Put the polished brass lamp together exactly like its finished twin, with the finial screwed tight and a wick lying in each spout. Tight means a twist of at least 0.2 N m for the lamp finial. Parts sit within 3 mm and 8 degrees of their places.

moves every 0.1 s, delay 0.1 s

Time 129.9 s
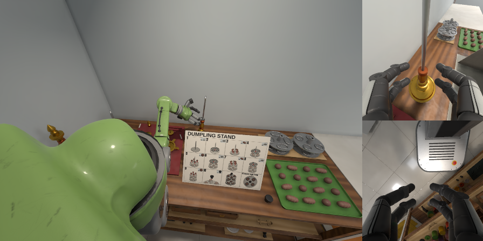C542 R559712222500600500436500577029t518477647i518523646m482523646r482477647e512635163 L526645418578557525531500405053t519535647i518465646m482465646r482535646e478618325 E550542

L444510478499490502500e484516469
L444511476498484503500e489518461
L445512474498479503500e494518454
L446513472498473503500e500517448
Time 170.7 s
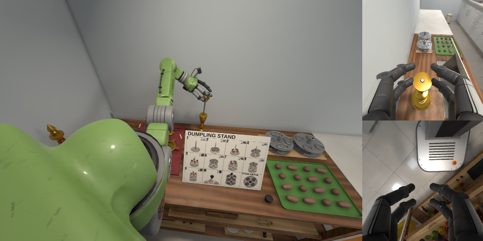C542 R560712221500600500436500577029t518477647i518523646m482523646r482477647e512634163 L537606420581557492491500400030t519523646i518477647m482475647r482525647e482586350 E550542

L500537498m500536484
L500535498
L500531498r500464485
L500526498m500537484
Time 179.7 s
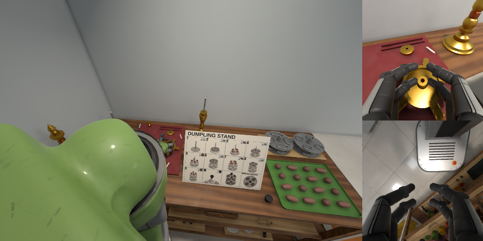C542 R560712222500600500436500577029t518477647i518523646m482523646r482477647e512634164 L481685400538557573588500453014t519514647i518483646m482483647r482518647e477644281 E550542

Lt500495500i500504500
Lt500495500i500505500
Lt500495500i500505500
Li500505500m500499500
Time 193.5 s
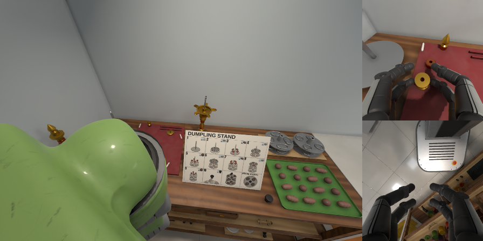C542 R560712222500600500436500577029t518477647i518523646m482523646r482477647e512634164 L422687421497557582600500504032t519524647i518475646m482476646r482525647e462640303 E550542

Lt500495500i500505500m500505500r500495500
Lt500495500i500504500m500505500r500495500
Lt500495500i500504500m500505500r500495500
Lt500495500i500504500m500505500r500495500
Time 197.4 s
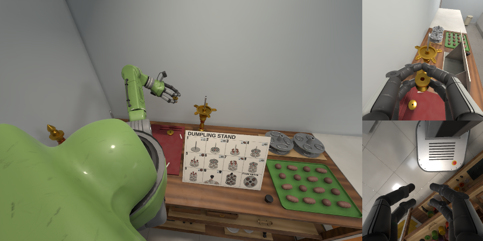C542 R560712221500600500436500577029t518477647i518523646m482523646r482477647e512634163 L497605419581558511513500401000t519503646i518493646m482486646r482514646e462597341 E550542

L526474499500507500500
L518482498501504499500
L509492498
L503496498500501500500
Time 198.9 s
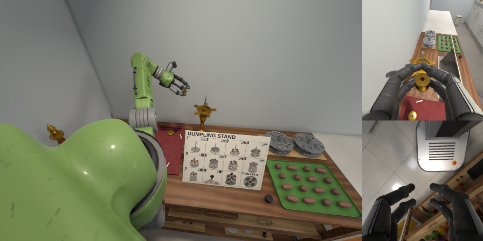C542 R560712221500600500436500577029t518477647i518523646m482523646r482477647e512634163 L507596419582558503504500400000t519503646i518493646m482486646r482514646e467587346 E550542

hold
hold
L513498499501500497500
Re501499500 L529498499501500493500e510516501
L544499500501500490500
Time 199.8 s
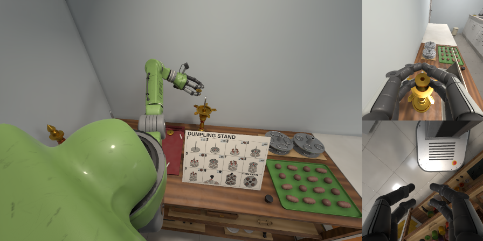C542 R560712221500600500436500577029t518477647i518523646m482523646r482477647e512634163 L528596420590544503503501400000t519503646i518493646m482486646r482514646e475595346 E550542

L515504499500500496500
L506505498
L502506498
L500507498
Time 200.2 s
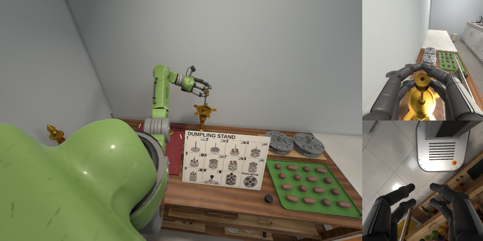C542 R559712221500600500436500577029t518477647i518523646m482523646r482477647e512634163 L537598420593538503504500400000t519503646i518493646m482486646r482514646e478599345 E550542

L500507499
L500509499500500502500
L500511498500500504500
L501514498500500508500
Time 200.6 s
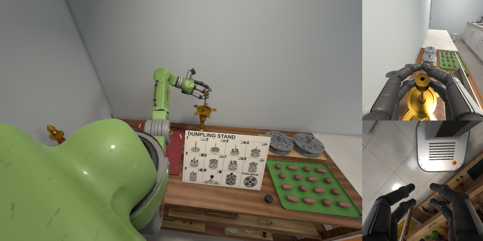C542 R560712221500600500436500577029t518477647i518523646m482523646r482477647e512634163 L537602420592538503504500400000t519503646i518493646m482486646r482514646e479600344 E550542

L502516498500500512500
L503519499500500511500
L502522498500500508500
L501523498500499505500
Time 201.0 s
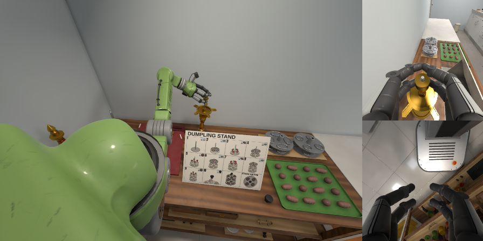C542 R560712221500600500436500577029t518477647i518523646m482523646r482477647e512634163 L537609421586551503504500400000t519503646i518493646m482486646r482515646e481600345 E550542

L501523499
L500519499500500501500
L500513499
L500507499
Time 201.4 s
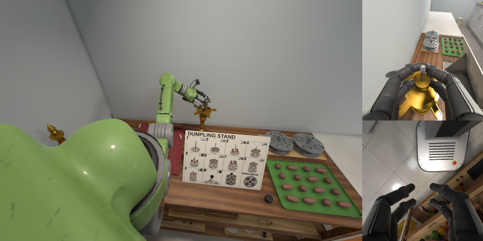C542 R560712222500600500436500577029t518477647i518523646m482523646r482477647e512634164 L538619421584554504504500400000t519503646i518493646m482485646r482515646e481604344 E550542

hold
hold
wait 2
Lt500499498i500506496m500507497r500492497
Lt500515500i500490500m500494500r500506500
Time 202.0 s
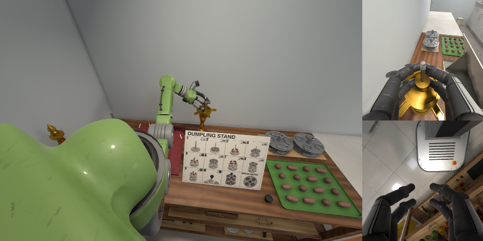C542 R560712222500600500436500577029t518477647i518523646m482523646r482477647e512634164 L538620421584554504504500400000t519503646i518493646m482485646r482515646e481604344 E550542

Lt500523501i500478501m500485501r500515501
Lt500524501i500477502m500483501r500517501
Lm500486501r500515501
Li500493500m500494500r500506500
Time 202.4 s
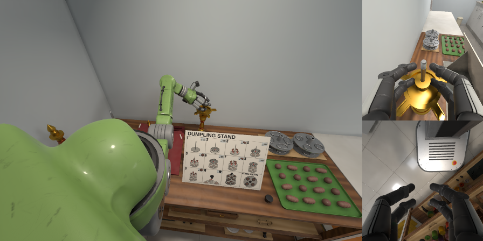C542 R559712221500600500436500577029t518477647i518523646m482523646r482477647e512634163 L537621421584554503504500400032t519525647i518476647m482474646r482526647e481604343 E550542

Lm500499500r500501500
hold
L500498498
L499498498
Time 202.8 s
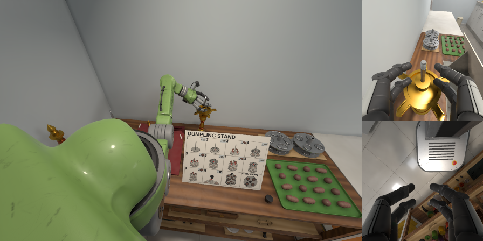C542 R559712221500600500436500577029t518477647i518523646m482523646r482477647e512634163 L537621421584554504504500400045t519531647i518469647m482468647r482532647e481604343 E550542

L494495498
L486490498
L475484497
L465481497500498501500
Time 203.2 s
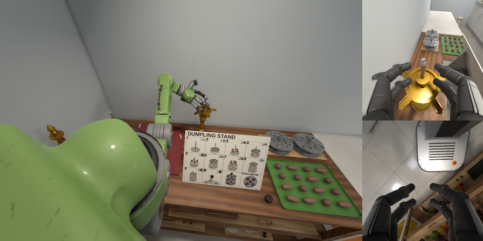C542 R559712221500600500436500577029t518477647i518523646m482523646r482477647e511634163 L533618420584554504504500400046t519531647i518469647m482469647r482531647e480604343 E550542

L453485498500493503500
L444492499499488505500
L439503500499483505500
Re500499500 L440513501499479503500e479523479
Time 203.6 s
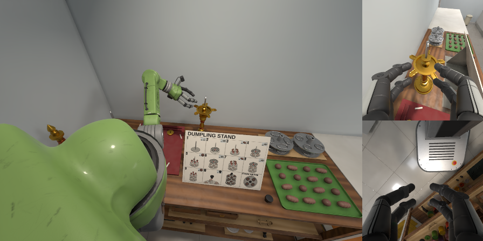C542 R560712221500600500436500577029t518477647i518523646m482523646r482477647e512634163 L513614421580558514517501401046t519531647i518469647m482469647r482531647e472603340 E550542

L443523502499475501500e482532475
L447529503500473500500
L450535504501472499500
L452537505502472498500
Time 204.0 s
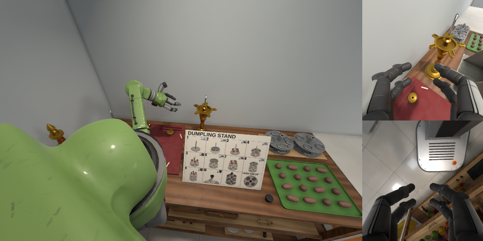C542 R560711221500600500436500577029t518477647i518523646m482523646r482477647e512634163 L489623423569559541551500414046t519531647i518469647m482469647r482531647e465614330 E550542

L453540505502472498500
L454540506503472498500
L455541507503473499500
L454540507502473499500
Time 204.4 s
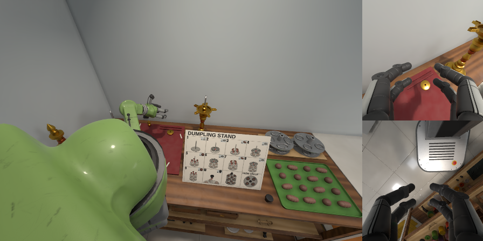C542 R560712222500600500436500577029t518477647i518523646m482523646r482477647e512634164 L468640427549556567581500441046t519531647i518469647m482469647r482531647e463627317 E550542

L454539507501474500500
L453539506501475500500
L452537506501476501500
L453535506500477501500
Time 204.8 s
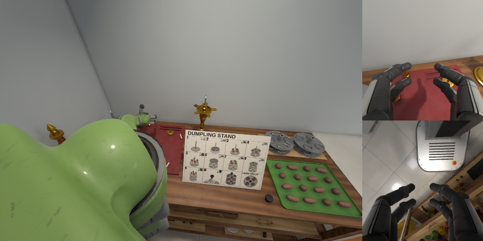C542 R560712222500600500436500577029t518477647i518523646m482523646r482477647e512634164 L448657430523555580596499473046t519531647i518469647m482469647r482531647e463633311 E550542

L458530506499479501500
L465525505498483501500
L475518504498488501500
L484511503499492501500
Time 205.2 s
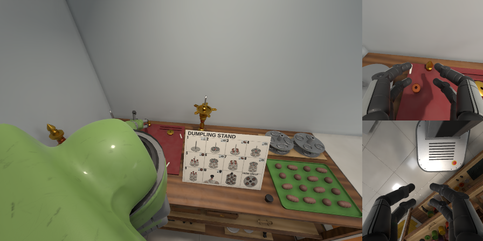C542 R560712222500600500436500577029t518477647i518523646m482523646r482477647e512634164 L430669433501557582600499499046t519531647i518469647m482469647r482531647e462635311 E550542

L492506501
hold
hold
hold
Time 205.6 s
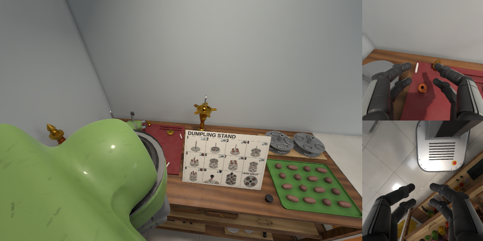C542 R560712222500600500436500577029t518477647i518523646m482523646r482477647e512634164 L427671434497557582600500504046t519531647i518469647m482469647r482531647e461634312 E550542

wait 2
L501500500
hold
L501499500
hold
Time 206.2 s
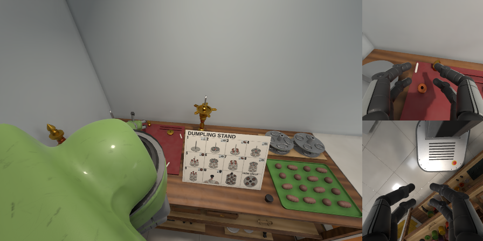C542 R560712222500600500436500577029t518477647i518523646m482523646r482477647e512634164 L427672434497557582600500504046t519531647i518469647m482469647r482531647e461634312 E550542

hold
L501506499t500497500i500503500m500503500r500497500
L501514499t500496499i500505499m500505499r500495499
L501521499t500489497i500515496m500515496r500485496
L500523499t500498499i500503499m500503499r500497499
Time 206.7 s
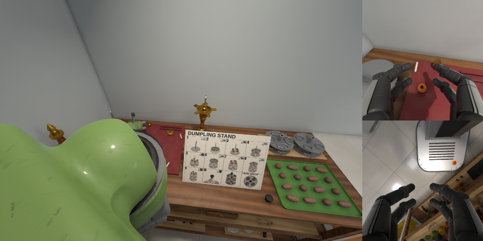C542 R560712222500600500436500577029t518477647i518523646m482523646r482477647e512634164 L427675434497557582600500504041t519529647i518471647m482471646r482529647e461635313 E550542

L500523499t500502501i500497501m500497501r500503501
L501519499
L501513499r500504501
L501510498
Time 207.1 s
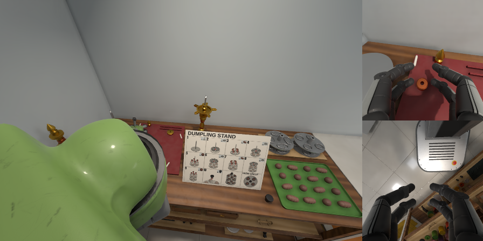C542 R560712222500600500436500577029t518477647i518523646m482523646r482477647e512634163 L427684434497557582600500504037t519527646i518474646m482473646r482527646e461636313 E550542

L500505499
hold
hold
hold
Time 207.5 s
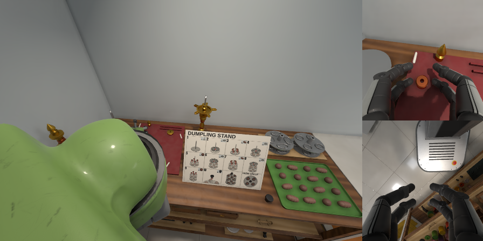C542 R560712222500600500436500577029t518477647i518523646m482523646r482477647e512634164 L427687434497557582600500504039t519528647i518472647m482472646r482528646e461636314 E550542

Lt500495500i500505500m500505500r500495500
hold
Lt500495500i500505500
Lt500495500i500505500m500504500r500495500
Lt500496500i500505500m500504500r500495500
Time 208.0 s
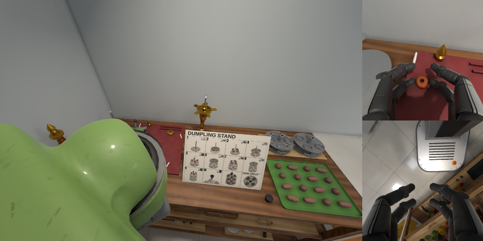C542 R560712222500600500436500577029t518477647i518523646m482523646r482477647e512634164 L427687434497557582600500504029t519522647i518477647m482476646r482524646e461636314 E550542

Lt500497500m500504500
Lt500494499i500508498m500508498r500492498
Lt500489496i500516494m500516494r500484494
Lt500501500i500499500m500502500r500499500
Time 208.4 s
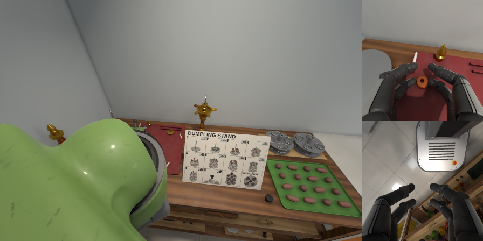C542 R560712222500600500436500577029t518477647i518523646m482523646r482477647e512634164 L427687434497557582600500504016t519516646i518484646m482480646r482520646e461636314 E550542

Li500494502m500502500r500499500
hold
Lm500503500r500498500
Lm500504500
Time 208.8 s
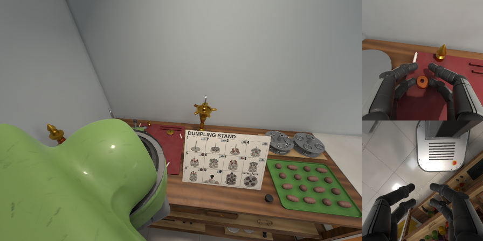C542 R560712222500600500436500577029t518477647i518523646m482523646r482477647e512634164 L427687434497557582600500504020t519519646i518482646m482479647r482520647e461636314 E550542

Lr500497500
Lm500504499
Lm500504499r500496499
L501499499m500505499
L501497499
L501492499r500495499
L500485499m500505498
L504478499500501500500
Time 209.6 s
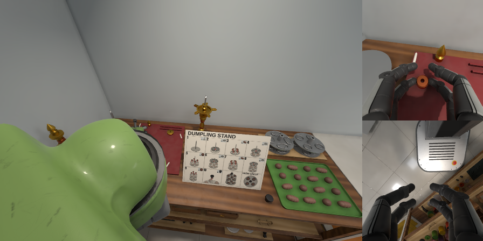C542 R560712222500600500436500577029t518477647i518523646m482523646r482477647e512634163 L427685434497557582600500504021t519519646i518482647m482480648r482520647e461636313 E550542

L511469498500504500500m500506498r500494498
L522463497500509500500
L533459495500516500500m500506498
L541456494500522500500r500494498
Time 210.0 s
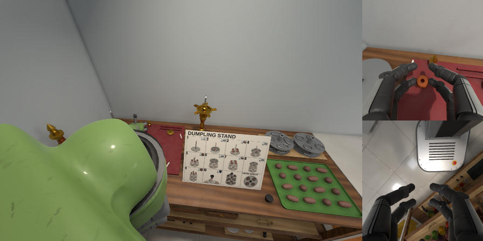C542 R560712222500600500436500577029t518477647i518523646m482523646r482477647e512634163 L432674433502557582600500498021t519519646i518481647m482480647r482520647e462635311 E550542

L544456494500526500500r500493498
L545457494500529499500
L545457494500532499500m500507498
L546457495500535499500r500493497
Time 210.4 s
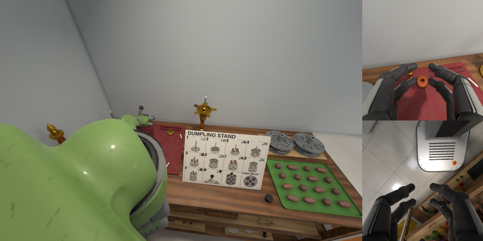C542 R560712222500600500436500577029t518477647i518523646m482523646r482477647e512634164 L450656431529557577594500465021t519519646i518481647m482480647r482520647e462632313 E550542

L546457495500537499500
L547458495500537499500r500492497
Re500499500 L547457495500536500500m500508497e494465540
L548456495500533500500r500492498
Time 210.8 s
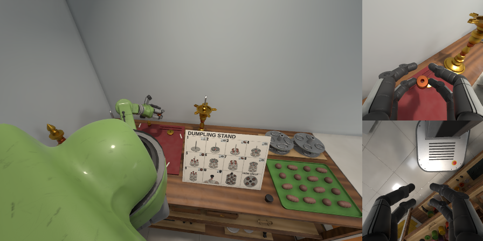C542 R560712222500600500436500577029t518477647i518523646m482523646r482477647e512634163 L470640428562557554565500424021t519519646i518481647m482480647r482520646e459621324 E550542

L547456496500530500500
L547455496499526499500
L547455495500524500500r500491498
L547455495500521500500m500508497
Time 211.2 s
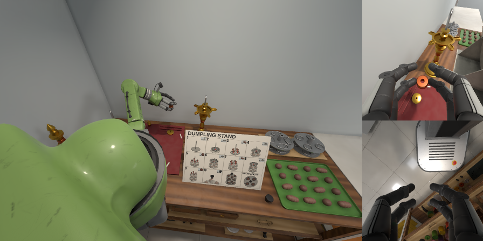C542 R560712221500600500436500577029t518477647i518523646m482523646r482477647e512633163 L490622425579557523528500404021t519519646i518481647m482480647r482520647e461605339 E550542

L546455496500519500500
L542459496500516500500m500509497
L536465496500512500500r500491497
L528473496500508500500m500509498
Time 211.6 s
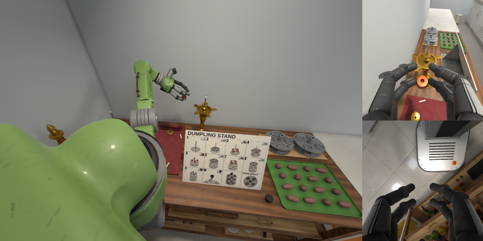C542 R560712221500600500436500577029t518477647i518523646m482523646r482477647e512633163 L509604423582557501501500400021t519519646i518481647m482480646r482520647e468587349 E550542

L520479496500506500500r500490497
L512488497m500510498
hold
Lm500510497
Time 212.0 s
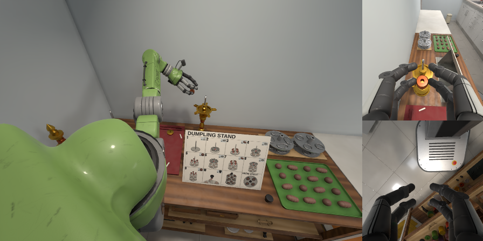C542 R559712221500600500436500577029t518477647i518523646m482523646r482477647e512633163 L518596422581558493491500400021t519519646i518481647m482480647r482519647e472578352 E550542

hold
Lm500511496
L500498498
hold
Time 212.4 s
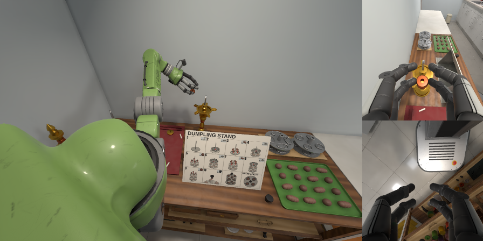C542 R560712221500600500436500577029t518477647i518523646m482523646r482477647e512633163 L518596423581558493491500400021t519519646i518481647m482480647r482519647e473578352 E550542

Lr500489496
hold
hold
Lm500511496
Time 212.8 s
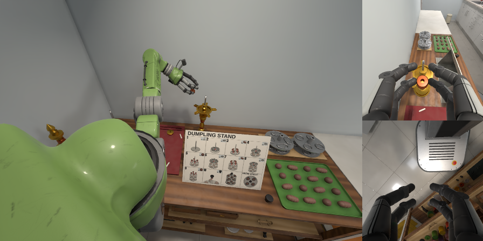C542 R560712221500600500436500577029t518477647i518523646m482523646r482477647e512633163 L518596422581558493491500400021t519519646i518481647m482481647r482519647e473578352 E550542

L499498497
Lr500489496
hold
hold
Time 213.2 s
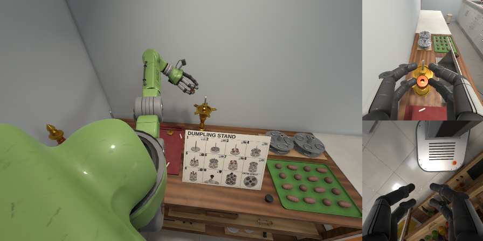C542 R560712221500600500436500577029t518477647i518523646m482523646r482477647e512633163 L518595422581558493492500400021t519519646i518481647m482481647r482519647e473578352 E550542

L509499497m500512496r500488496
L519499496
L529499495
L533499494
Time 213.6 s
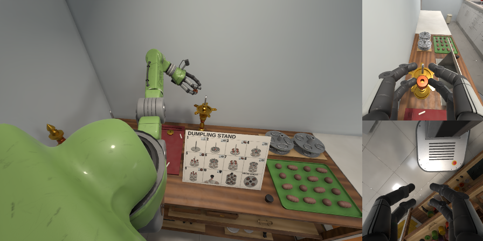C542 R560712221500600500436500577029t518477647i518523646m482523646r482477647e512633163 L523595422581558493491500400021t519519646i518481647m482481647r482519647e475579352 E550542

L532500494
L527501495
L518504496
L510505497m500513495
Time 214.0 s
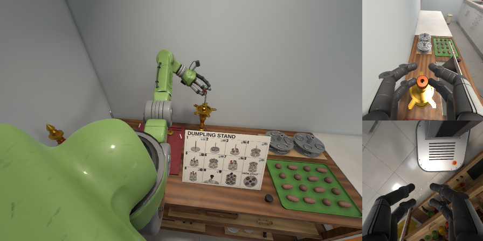C542 R559712221500600500436500577029t518477647i518523646m482523646r482477647e511633163 L536596420581558493491500400021t519519646i518481647m482481647r482519647e481582351 E550542

L504505498
L501506498
L500507498r500487496
L500508498
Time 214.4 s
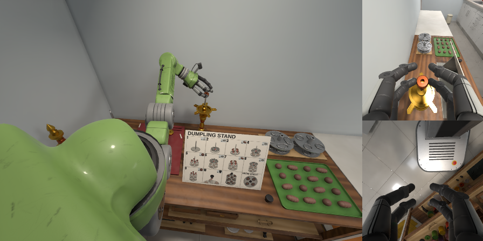C542 R559712221500600500436500577029t518477647i518523646m482523646r482477647e512633163 L537599420581558493491500400021t519519646i518481647m482481647r482519647e482584350 E550542

L500510498
L500514498
L500518498
L500520498
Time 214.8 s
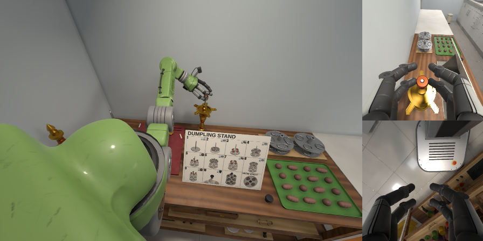C542 R560712221500600500436500577029t518477647i518523646m482523646r482477647e512633163 L537605420581558493491500400021t519519646i518481647m482481646r482519647e482587350 E550542

L500519498m500514495
L500517498
L500512498
L500508498
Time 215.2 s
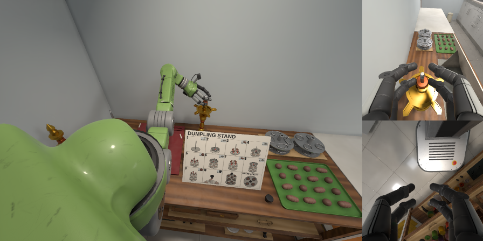C542 R560712221500600500436500577029t518477647i518523646m482523646r482477647e512633163 L537613420581558493491500400021t519519646i518481647m482481646r482519647e482592349 E550542

L500504498
hold
Lr500486495
Lm500515495
Lt500503500i500497500m500511496r500490496
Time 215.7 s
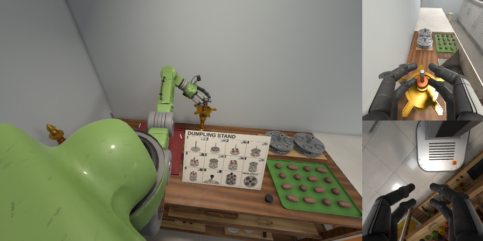C542 R560712221500600500436500577029t518477647i518523646m482523646r482477647e512633163 L537614420582557493491500400021t519519646i518481647m482481646r482519646e482593349 E550542

Lt500509500i500491500m500505497r500497497
Lt500510500i500490500m500502497r500500497
Lt500507500m500500498r500502498
Lm500499499r500503499
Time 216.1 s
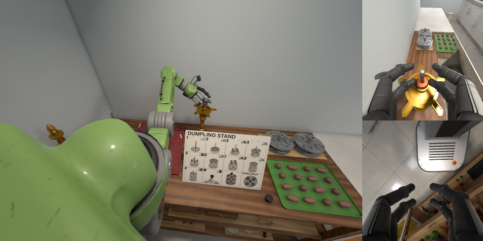C542 R559712221500600500436500577029t518477647i518523646m482523646r482477647e512633163 L537615420581558493491500400038t519528646i518473647m482480645r482520645e482593349 E550542

Lm500497500r500504500
L499498498m500496500r500506501
L494494499m500495501r500506502
L487489500m500495502
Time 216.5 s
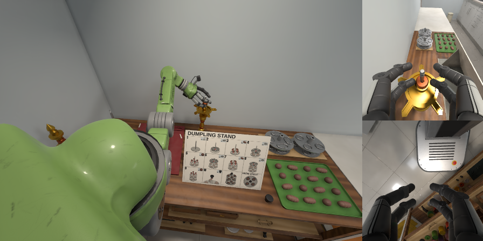C542 R559712221500600500436500577029t518477647i518523646m482523646r482477647e512633163 L537615420581558493491500400042t519529646i518471647m482476645r482525645e482593348 E550542

L476485499500499501500m500496502
L466485498500495502500m500497501
Re500499500 L455494492500486506500e482519480
L448505485500477510500
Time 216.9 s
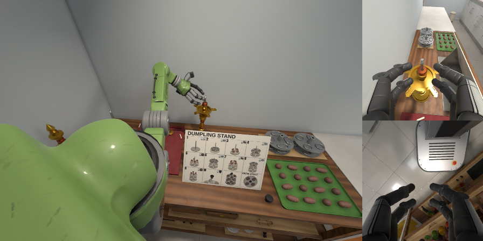C542 R559712221500600500436500577029t518477647i518523646m482523646r482477647e511633163 L526610420580559498497500400042t519529646i518471647m482472647r482528646e478591348 E550542

L447516479499471510500
L449523475498469508500
L452528472497469506500
L455531471497469504500
